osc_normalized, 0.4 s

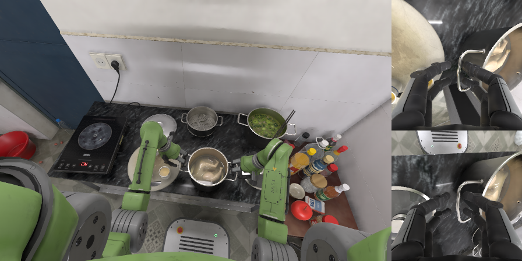R 385 -149 863, 2 34 -94, 6 94 34, 23, tips 18 -19 147, 18 20 147, -18 20 147, -18 -19 146. L 402 125 863, -2 -34 -94, -7 -94 34, 22, tips 18 19 147, 18 -19 146, -18 -19 146, -18 19 146. Base. Camera 102 9 1594, 56 7 -83, 12 -99 0

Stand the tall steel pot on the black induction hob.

[-0.004, 0.015, -0.006, -0.012, -0.014, 0.000, 0.85, 0.000, 0.046, 0.000, 0.000, -0.050, 0.004, 0.000, -0.050, 0.004, 0.000, 0.036, 0.000, -0.004, -0.020, 0.003, 0.000, 0.000, 0.000, 0.84, 0.000, -0.043, -0.001, 0.000, 0.042, 0.000, 0.000, 0.042, 0.000, 0.000, -0.044, 0.000, 0.000, 0.000, 0.000]
